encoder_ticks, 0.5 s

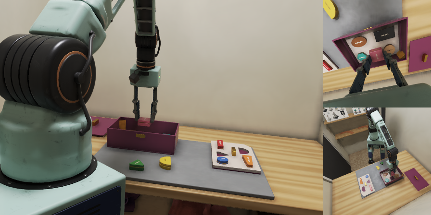R joints -17 41 17 89 -16 40 8, 559 293 118, 16 10 -98, -53 85 0, 43. Torso joints 380. Camera -179 -395 397, 75 62 -24, 65 -76 7
1857,2516,2244,3065,1860,2509,2144,43,380

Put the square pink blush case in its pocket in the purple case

1848,2593,2228,3000,1846,2485,2137,32,380
